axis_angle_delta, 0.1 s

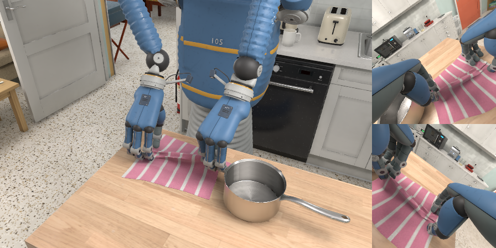R 688 -27 26, 0 0 -100, 99 10 0, 43, tips 27 40 198, 37 109 199, 7 109 199, -22 110 194. L 693 205 65, -1 -1 -100, -99 13 1, 0, tips 25 -62 198, 36 -84 201, 8 -81 199, -22 -81 194. Camera 1427 462 737, -74 -36 -57, -43 90 1

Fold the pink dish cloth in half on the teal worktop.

right position: -0.2 -0.1 -0.4; rotation: -0.37 0.92 0.10 0.6; gripper: 3.0; thumb: 0.1 1.4 -0.3; index: 0.0 -0.6 -0.1; middle: 0.0 -0.4 -0.1; ring: 0.0 -0.5 0.0
left position: 0.0 0.0 0.0; thumb: 0.5 -3.4 -1.4; index: -0.1 2.2 -0.9; middle: 0.0 0.7 -0.3; ring: 0.0 -0.1 0.0
